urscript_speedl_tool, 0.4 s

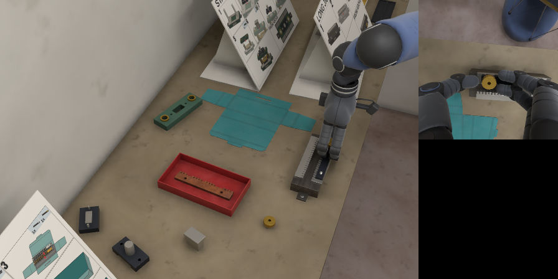R 298 944 959, 0 100 -1, -38 -1 -93, 34, tips 0 -29 158, 15 28 160, -15 27 160. Base. Camera 987, -1 69 72, 100 1 0

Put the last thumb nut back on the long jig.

speedl(in_tool([0.000, 0.003, -0.046, 0.00, 0.00, 0.00]), a=5)
rq_move(197)
set_thumb([0.000, 0.000, 0.000])
set_index([0.000, 0.000, 0.000])
set_middle([0.000, 0.000, 0.000])
set_base([0.000, 0.000, 0.000])
